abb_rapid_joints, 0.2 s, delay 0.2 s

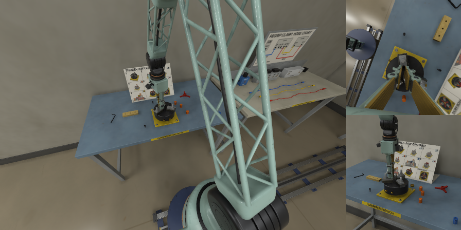R joints -10 33 117 0 30 85, 690 115 146, 0 0 -100, 96 27 0, 11. Torso joints 167. Camera 56 190 745, 65 -17 -74, -26 -97 0
MoveAbsJ [-9.9,32.9,116.5,-0.4,30.4,84.7], vmax, fine, tool0;
g_MoveTo 10.6;
Set_torso [166.9];

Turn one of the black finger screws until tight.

MoveAbsJ [-10.0,32.6,117.2,-0.4,30.1,117.3], vmax, fine, tool0;
g_MoveTo 0.4;
